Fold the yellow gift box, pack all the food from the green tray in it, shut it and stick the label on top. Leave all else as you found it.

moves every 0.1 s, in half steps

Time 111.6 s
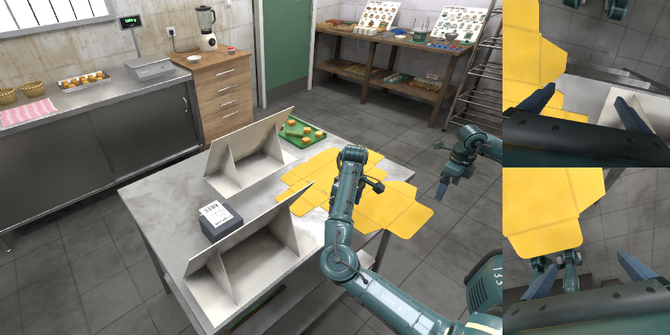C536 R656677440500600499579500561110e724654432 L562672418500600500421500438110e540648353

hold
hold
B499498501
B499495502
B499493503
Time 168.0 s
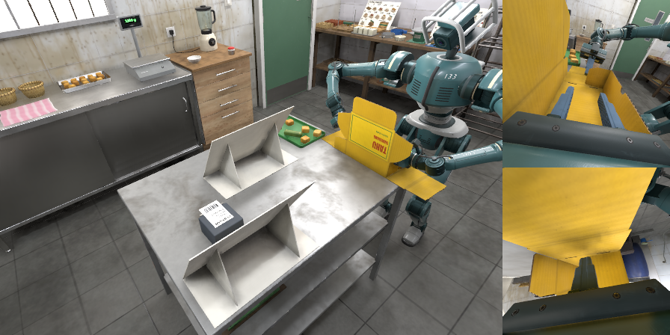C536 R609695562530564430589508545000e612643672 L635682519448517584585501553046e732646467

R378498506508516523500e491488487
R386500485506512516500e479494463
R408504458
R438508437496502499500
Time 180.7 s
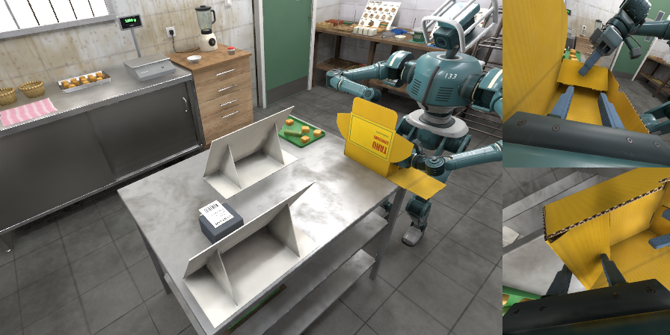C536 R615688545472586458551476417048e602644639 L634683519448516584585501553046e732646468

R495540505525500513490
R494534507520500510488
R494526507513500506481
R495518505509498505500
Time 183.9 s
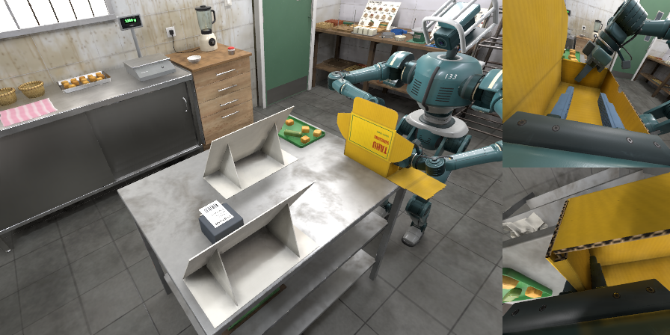C536 R611696548462590480555504417015e602643628 L635683519448516584585501552046e732646468

R491524502498500506485 L504494493502496499516e509492496
R494514500499500504500 L509470482499496498540e521470491
R494510500 L522456456495496496500e541456488
L538460430488498492500
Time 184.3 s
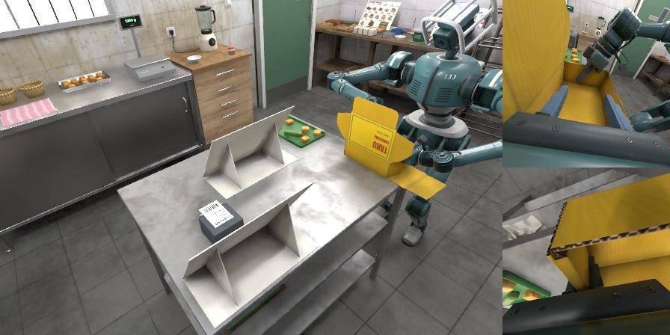C536 R611696547464591478555501417009e602643629 L639677513447522582584500554070e736640466

L548472407482498489500
R493510504 L547478403481500486500
L524480411484500489500
L497480427489500493500e483472502
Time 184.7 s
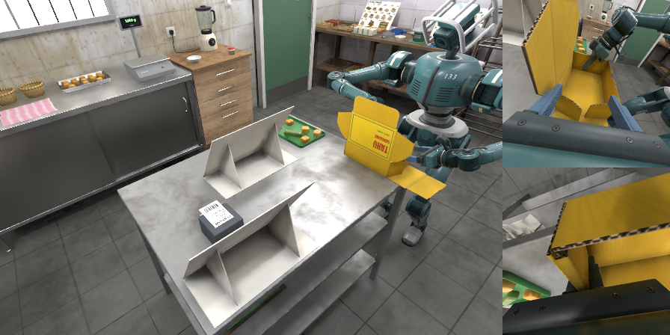C536 R611696547464590477555501417009e602643630 L646671494449535578583500555086e745631465

L474484449e468482504
R493512504506502508500 L469488471496500499500
L486502490496500499500
L510516503497500497500
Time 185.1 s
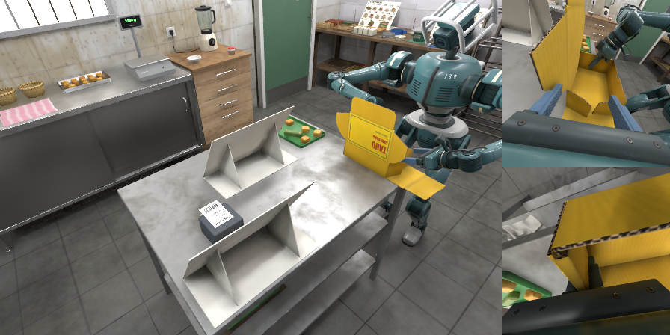C536 R611696547464590478554501416009e602643630 L643670488449538577584500555086e740629465

L534544513493500494500
L548568521488500492500
L538586519486500492500
L519590515488500492500
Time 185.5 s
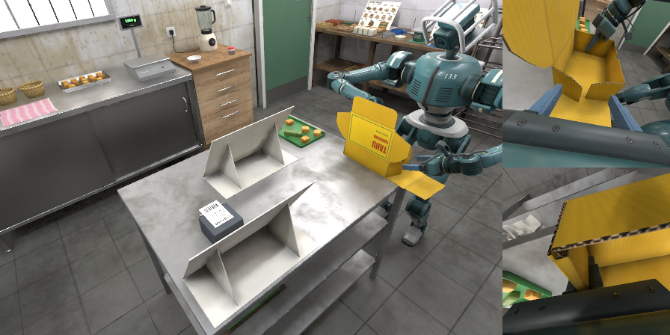C536 R611696547463590477554501416009e602644630 L651685492452548574584500555086e746631465

L494564529493500494500e483512502
L476530549497500497513e470500502
L465508559e466496503
L464504555500500500518e468498504
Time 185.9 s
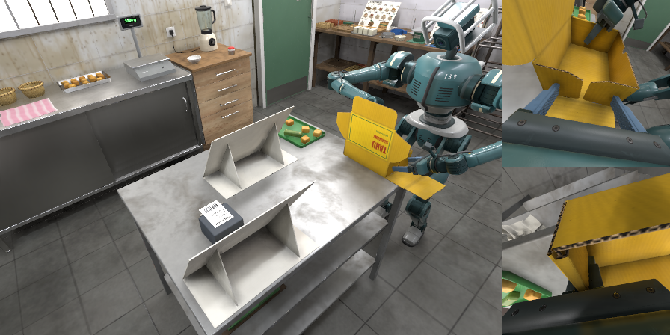C536 R611696547464590477554501416009e602644630 L646691502452550572584500555100e741632465

L468502549
L471500546
L477500537
L483500524
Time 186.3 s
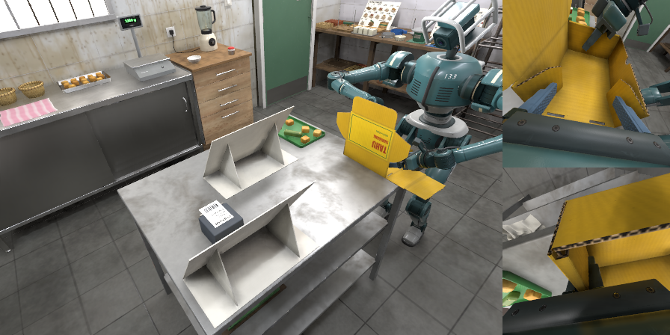C536 R611696547464590477554501416009e602643630 L640691510453550573584500555105e735632466

L491500512
L496500505
hold
hold
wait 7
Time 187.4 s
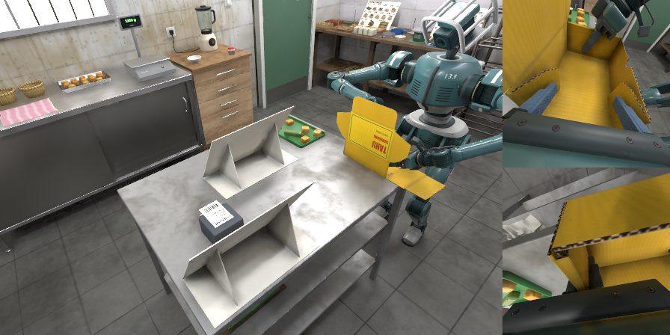C536 R611696547464590477554501416009e602643630 L640691511453550573584500555105e734632466

L521498462500500500490
L545496425501498498490
L560496409506490493490e566496493
L563494420514480487460e574492495
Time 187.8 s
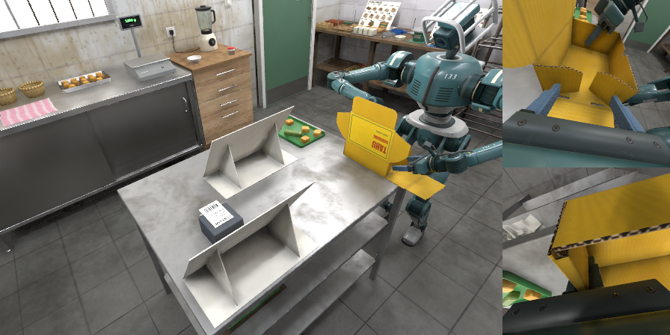C536 R611696547464590477554501416009e602643630 L648690499451550572582497557092e743632465

L563490436522466479460e583490500
L563490451528454472460e592490504
L559496466529450469460
L554500477529450469460
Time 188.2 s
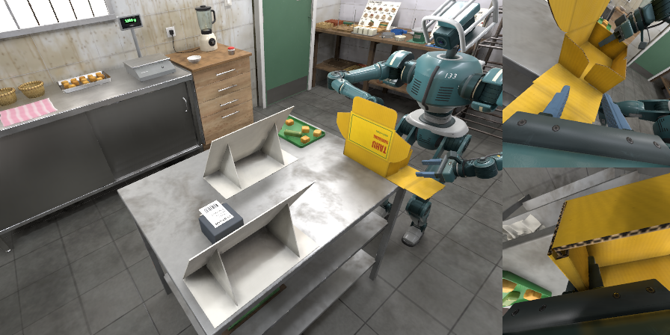C536 R611696547464590477554501416009e602643630 L661688488439547564558471576056e761630466

L549502487531452469460e586510519
L548504490531452469460e584516525
L550510493532452467462e577514527
L549512495533454463500e567510529
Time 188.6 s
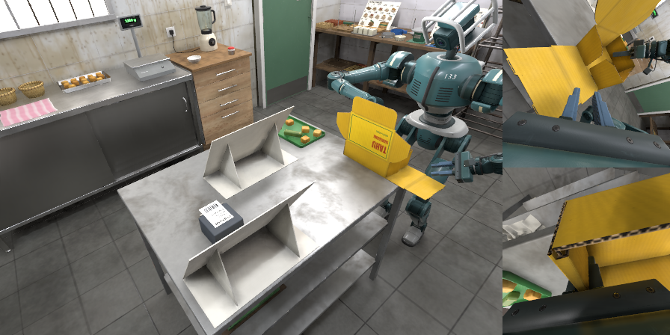C536 R611696547464590477554501416009e602643630 L672689486429549550519444581020e779632471

L548520499534460460500e549510524
L545530502535466456500e535506518
L543538503535470456500
L538546504533472461500
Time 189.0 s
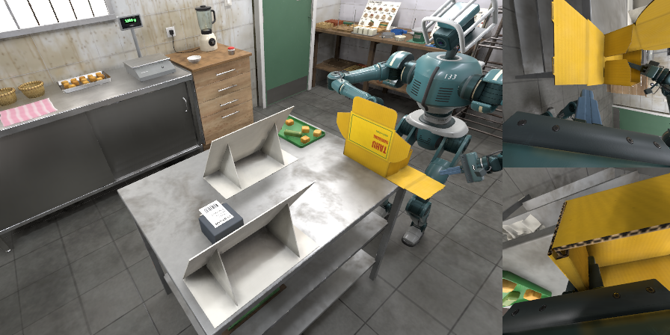C536 R611696547464590477554501416009e602643630 L682695486433558545478426564000e787634475

L518558501518476480500
L497566497502480499500
L476558489494484507500
L464542482492486506500
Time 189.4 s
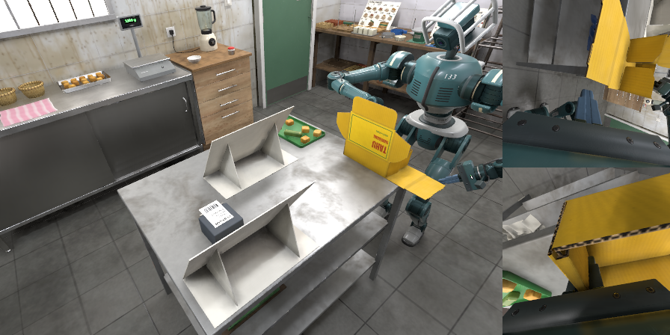C536 R611696547464590477554501416009e602643630 L683707486430560538465424554000e785635474

L458530480490488506500
L458522480490490506500
L473500484
L493476488498498501514
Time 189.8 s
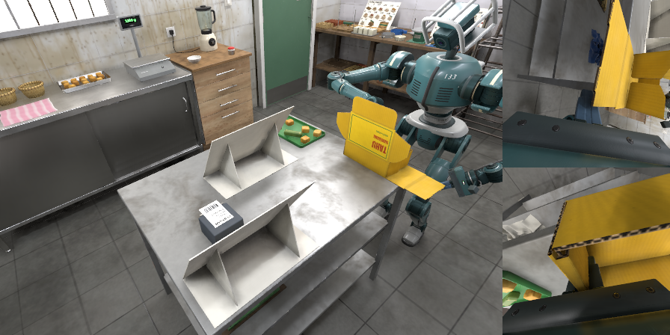C536 R611696547464590477554501416009e602643630 L675711482425559530464426556000e778637471

L501458490498498501506
L498450491500500500508e523490513
L494444492e520494510
L491442489501500498508
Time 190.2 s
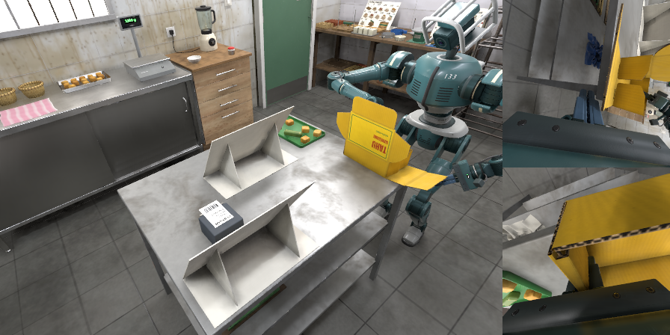C536 R611696547464590477554501416009e602643630 L675701480425559530464426556002e783635472

L475438487
L460440487502502499517
L445448487
L441454488501502498516
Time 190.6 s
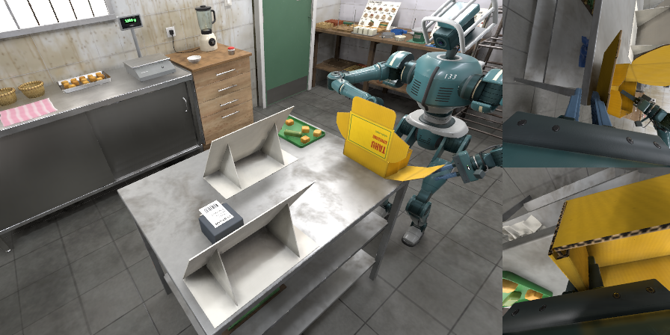C536 R611696547463590478553501415009e602643630 L667688477426559531464425556019e778632471

L447460496
L457462505500500500517
L463468515
L463470521501500502517
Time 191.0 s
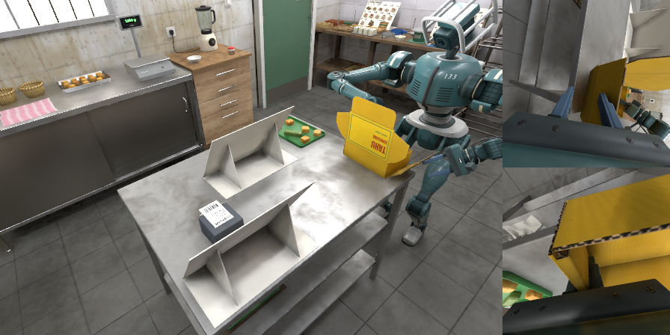C536 R611696547463590478553501416009e602643630 L658680478426560531464426556045e770628468

L465476528503500503500e472478495
L466480534503500503518e468476495
L469488539504498501500e468484495
L469492543504500501517e468488495
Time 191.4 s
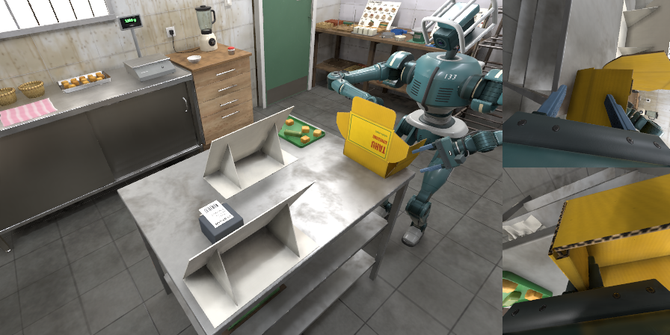C536 R611696547463590478554501416009e602644629 L650675485425558532465424554072e764624467

L470498548505500504500e464488496
L467502551505500504510
L467508553502500501500
L468508549
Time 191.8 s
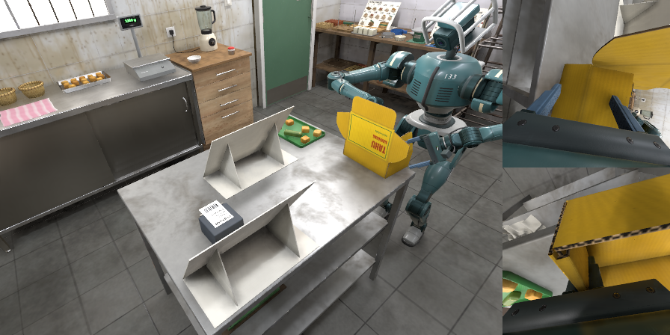C536 R611696547463590477554501416009e602643630 L644675496424556534466422552090e755620466

L479506532
hold
hold
hold
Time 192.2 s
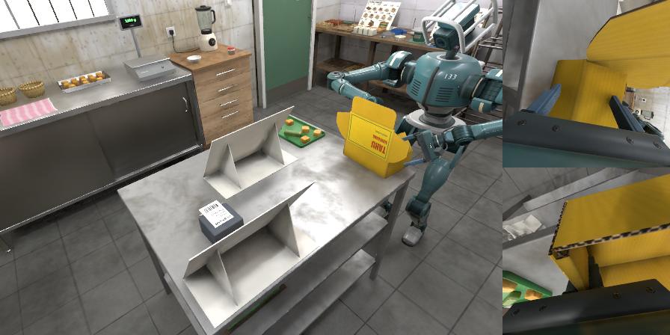C536 R611696547463590478554501416009e602643630 L641676500424556534466422552091e751617466

L489510516489500493491
L482518526481500486488
L486518521479500486500
L496514507481500486500e441424542
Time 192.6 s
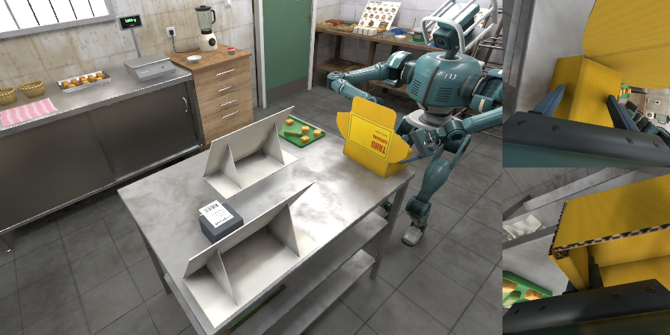C536 R611696547463590478554501416009e602643629 L639678504428564528461430560079e739602472

L499510502481500486497e460450533
L498514501475500485500e460464531
L496520501472500482494e460474526
L496520501468500479500e462488519
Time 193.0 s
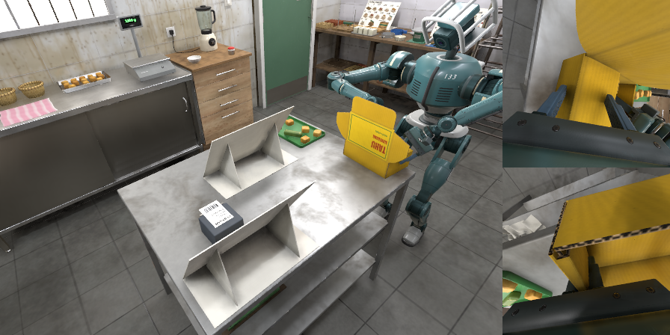C536 R611696547463590478554501416009e602643629 L638681504436575516454446571070e730593479

L498524499468500479490e461500512
L499528496470500481500e459506512
L501532496470500481487e458510511
L504534493472500482500e458516509
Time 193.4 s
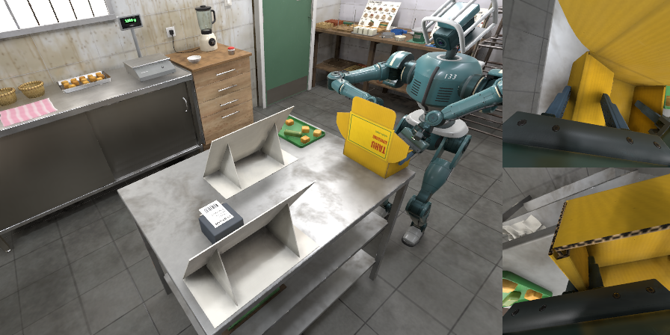C536 R611696547464591478554501416009e602643629 L639686503448585497448471580051e722594481

L504538493476500483484e462522504
L505536489481500486500e469526500
L504526493486500490484e480520499
R498510501 L505516491490500491500e488514499
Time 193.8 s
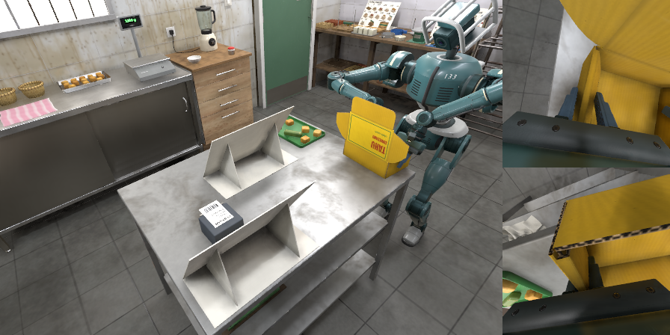C536 R611696547464591478554501416009e602643629 L640692501457588482445490583028e716598482

L504510495493502494484e495512496
L506508493493500494500e498512493
L507508491493500494490e500514492
L508508488493500494490e500512494
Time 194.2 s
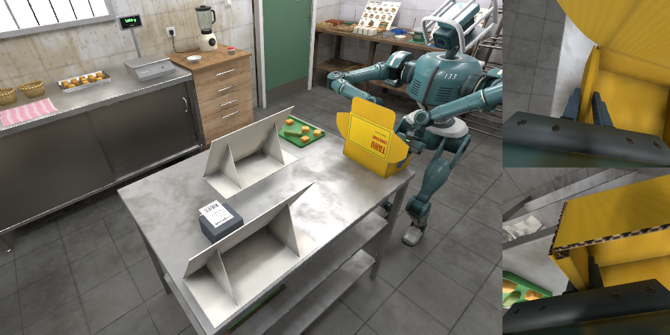C536 R611696547464591478554501416009e602643629 L640692501459589479446495584023e715600481

L510508486492500492490e499510496
L510510486
L508510486493500494500
L508510488493500494490
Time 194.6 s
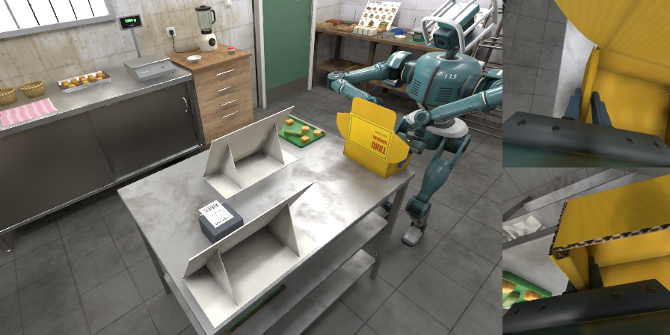C536 R611696547464591478554501416009e602643629 L641691500459589478446496584019e716601480

L505512489493500494491
L505512491495498495491
L505512491495498495492
L504512495497500495495
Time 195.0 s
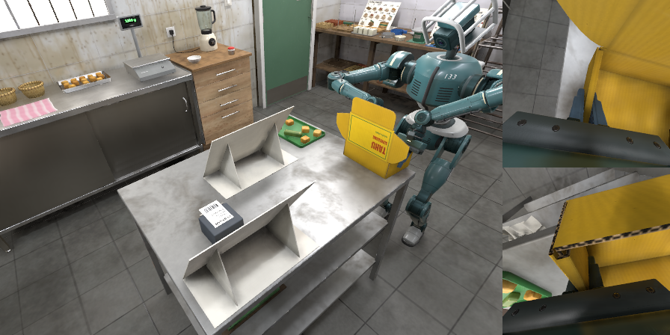C536 R611696547464591478554501416009e602643629 L641692499461589476446499584010e716601480

L503510497499500498495
L503510497501498498495
L499510496499500498506
L496510493497500497500e495510496
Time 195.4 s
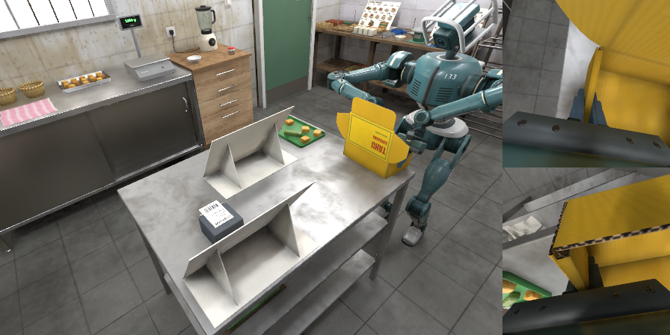C536 R611696547464591478554501416009e602644629 L641692499461589475446500584011e715601480

L491508489495502496500e493516496
L488500491495502496500e495514496
L488500491494502498500e495516495
L492508490496502499500e498518493
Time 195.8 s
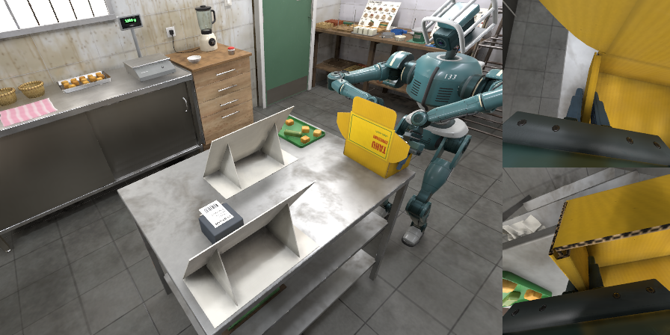C536 R611696547463590478554501416009e602644629 L639693497463589472448505585015e714604479

L496516491498502499500e498522491
L500524492e499526489
L502528492e499530489
L504534493498500499500e499534489
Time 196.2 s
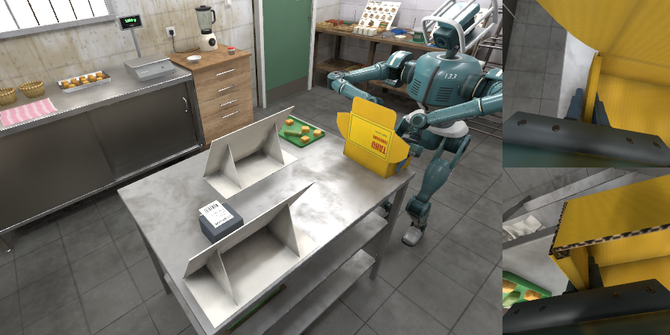C536 R611696547464591478554501416009e602643629 L639695497462588472448505586016e714609477

L504538493e496530493
Le495526495
hold
hold
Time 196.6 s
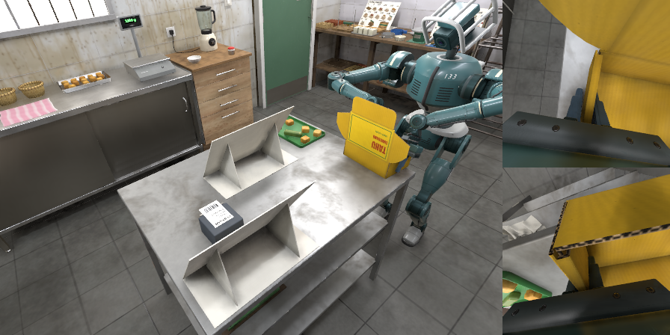C536 R611696547464591478554501416009e602644629 L639696497465590474449505586015e714611477

hold
R495508503504498507519 L500524492498500506485
R496506501503498505500 L500518494503500505500
R499504498499500502500 L500510494505498505500
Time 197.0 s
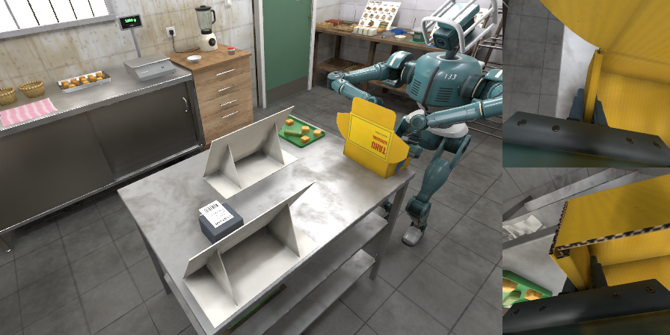C536 R611696547464591479554502416022e602643629 L639696498465591478449502586010e715611476

R502496499498500501500 L502502494503500505500
R515468506498500501500
R527434516 L499502498501502504500
R533416524502496501500e497454503
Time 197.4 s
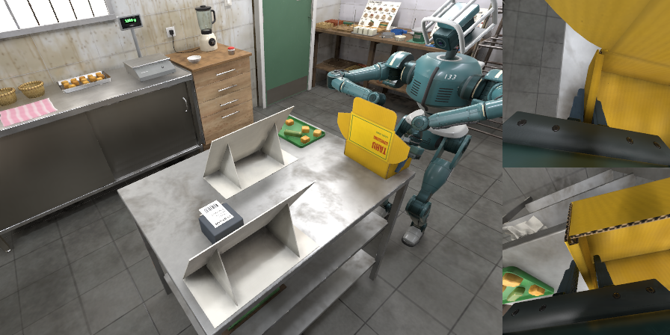C536 R614689549464590478554500416028e601641630 L639696497465591479449499586009e717612475

R526416532506490500531 L498502499499500502500
R498428560521468499500
R467446589536446497500 L498500499
R447460602545434494500 L495492495499498502500
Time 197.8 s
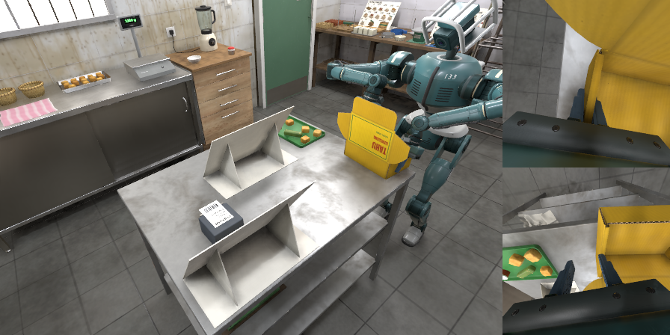C536 R614674561468593483571512430050e601631639 L639696497465591479448500586009e717612475

R435470592547430494500 L494482486499492502500
R416486556544428491500 L488484474501486502500
R399504514541432488500 L485494465502482501500
R389516480537440487500 L488500474502486501500
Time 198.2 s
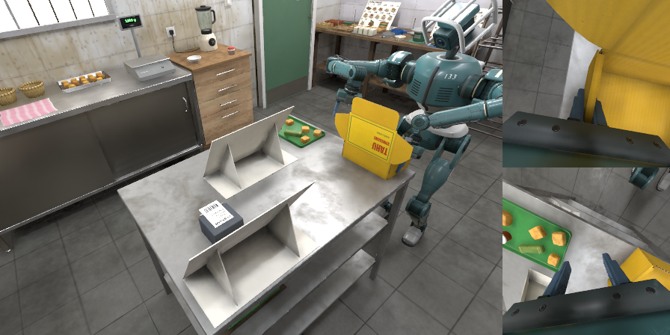C536 R596670573479598500596521480059e602629648 L637693492466591476441499581009e717611475

R388522461531444486500 L494500490
R392528456529446485500 L498498499499500502500
R398536457528446487500 L500500500
R429558470524450488500
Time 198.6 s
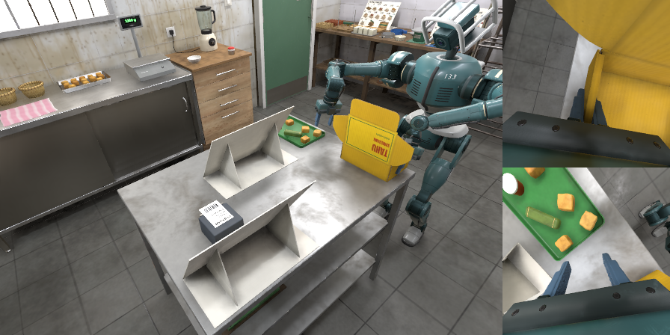C536 R573676565487598515597509524059e601629629 L636693490466591475439499579009e716612475

R465572484518456488500
R487552494510472492500
hold
hold
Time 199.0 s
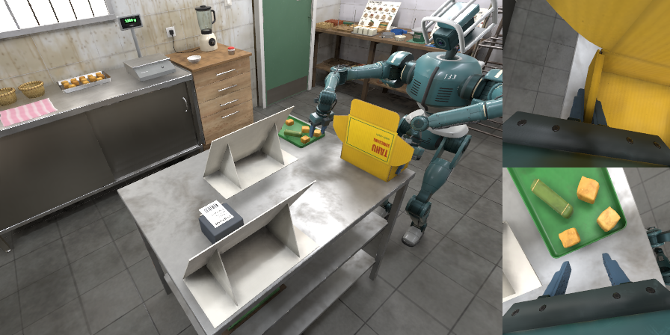C536 R569686563490597522590500544059e602633621 L636694490466591475439499579009e716612475

R500502500
hold
hold
hold
R499500502
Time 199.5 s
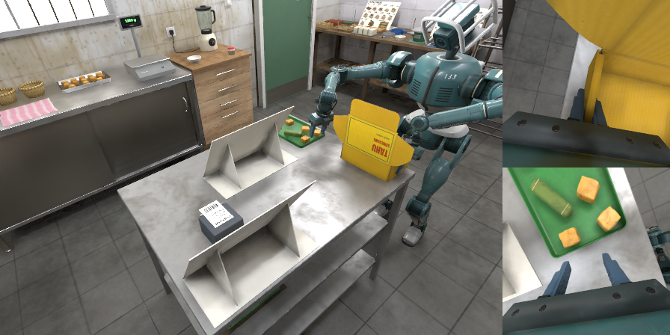C536 R569686563489597521590500544059e602633622 L636694490466591475439499579009e716612475

hold
hold
hold
B500498500
B502491500
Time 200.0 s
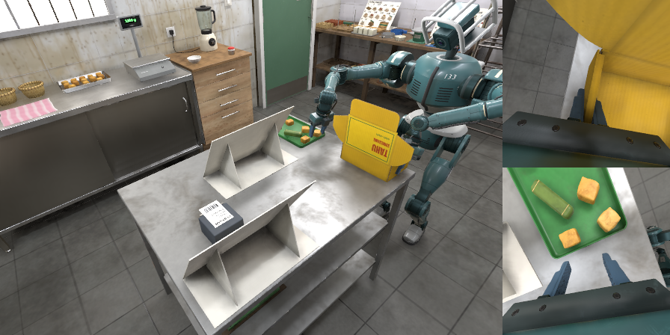C536 R568686563489597521590500544059e602633622 L636694491466591475439499579009e716612475

B504483500
B506476500
B506473500
B506474500
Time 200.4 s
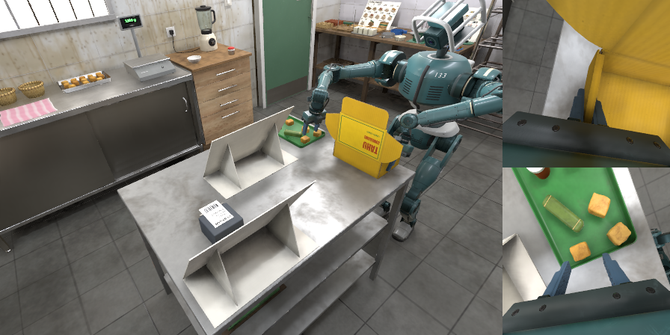C536 R560686570489597521590500544059e594633628 L628694498466591475439499579009e709612481

B505479500
B503487500
hold
hold
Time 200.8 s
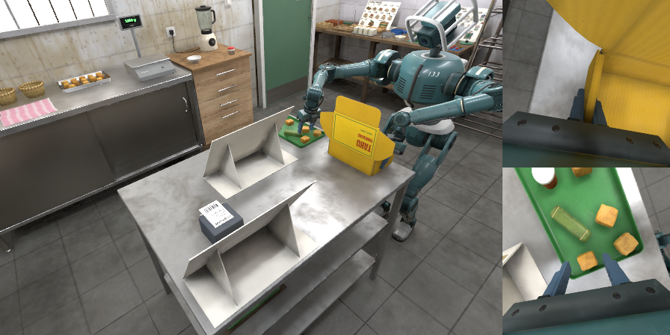C536 R556686573489597521590500544059e589633632 L624694501466591475439499579009e704612485

hold
hold
hold
hold
R497516495500482500500 L500506500
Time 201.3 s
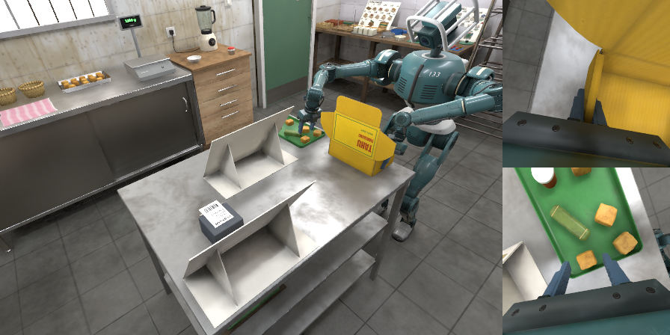C536 R556686573489597521590500544059e590633632 L624694500466591475439499579009e704612485

R496532491500468500500 L500510500
R496546491502470501500 L500514500
R498546493502480501500 L500512500500500500521
R499540496500490500500
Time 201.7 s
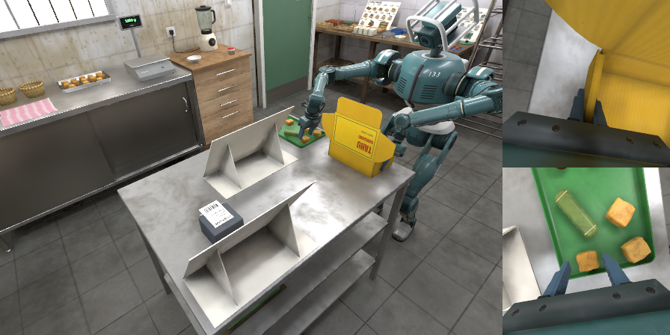C536 R556694571485597520580500560059e590636631 L624696501466591475439499580012e704613485

R501530498498498499477
R500516500
hold
L501502498
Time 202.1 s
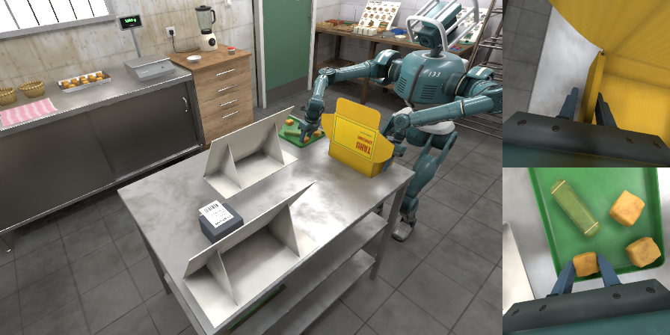C536 R556698571486597519579500561041e590638632 L624696501467591476439499579030e704613485

hold
hold
L502500501
L507488504
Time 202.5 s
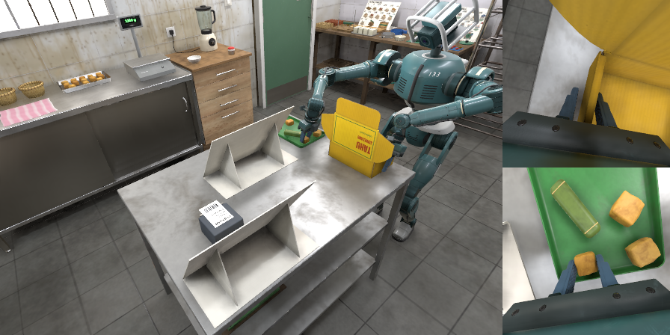C536 R556698571486597519579500561037e590638632 L624696501467591476439499579030e704613485

L514470508
L519446514
L526432520
L528424520e532454505
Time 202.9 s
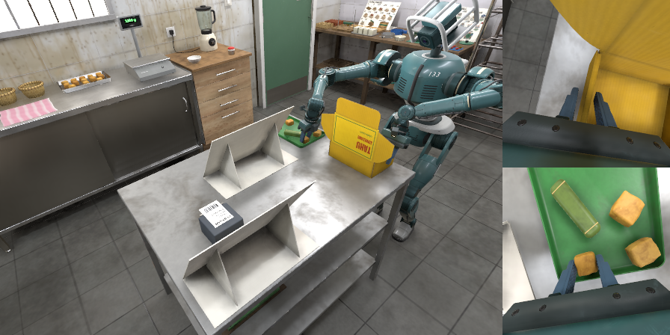C536 R556698571486597519579500561037e590638632 L628685503466591475439499579030e709607485

L526430520
L518456511
L507486504
hold
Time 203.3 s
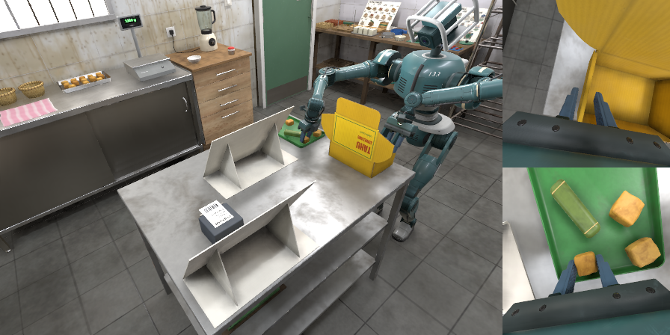C536 R556698571486597519579500561037e590638632 L632676506466591475439499579030e713602485

hold
R493468502 L500476484499522498520
R483438508 L505452468497544495500
R469430529 L507438458498552493500
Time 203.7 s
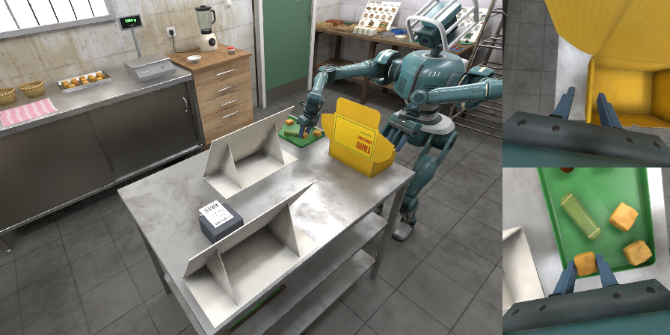C536 R553690572485597519579500561037e589635632 L633669502464591481457501590046e718602484

R459440553500498500500 L507440460498554493500
R458448571500490500500 L504442462498554493500
R475452576501476498500 L506442462498554493500
R513456559499450496500 L509442461496554493500
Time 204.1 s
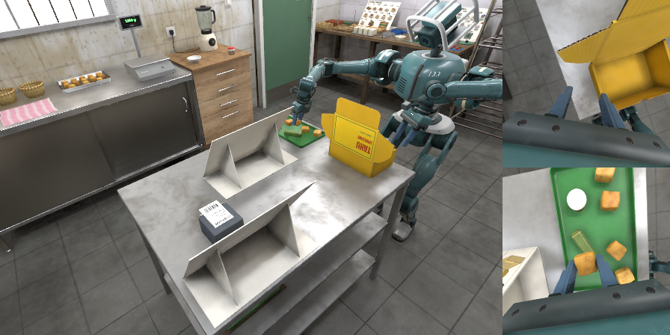C536 R547679587484597516570500571037e589630644 L634656493464593495495504600050e727603481

R550460537497428495500 L509442461496554493500
R572466518497420495500 L509442461498554493500
R581472501497418495500 L509442461498554493500e493494504
R593482478499416498500 L502448461496554493500e479490507
